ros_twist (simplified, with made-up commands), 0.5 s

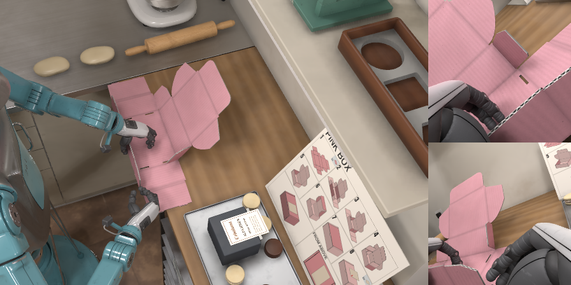R 391 -101 957, 3 94 -34, 100 -2 4, 7, tips 16 34 125, 21 55 126, 4 58 125. L 440 68 927, 0 -1 -100, -100 0 0, 61, tips 15 -7 124, 20 -83 125, 4 -83 125. Base. Camera 242 -851 2353, 25 50 -83, 93 -37 6

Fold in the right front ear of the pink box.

right_twist: {linear: {x: -0.029, y: 0.080, z: -0.010}, angular: {x: -0.02, y: -0.07, z: 0.04}}
right_gripper: {position: 0.000}
right_thumb: {thumb_x: 0.001, thumb_y: 0.021, thumb_z: -0.005}
right_index: {index_x: -0.001, index_y: -0.013, index_z: -0.003}
right_middle: {middle_x: 0.000, middle_y: -0.009, middle_z: 0.000}
left_twist: {linear: {x: 0.000, y: 0.000, z: 0.000}, angular: {x: 0.00, y: 0.00, z: 0.00}}
left_gripper: {position: 0.058}
left_thumb: {thumb_x: 0.000, thumb_y: 0.000, thumb_z: 0.000}
left_index: {index_x: 0.000, index_y: 0.000, index_z: 0.000}
left_middle: {middle_x: 0.000, middle_y: 0.000, middle_z: 0.000}
cmd_vel: {linear: {x: 0.000, y: 0.000}, angular: {z: 0.000}}
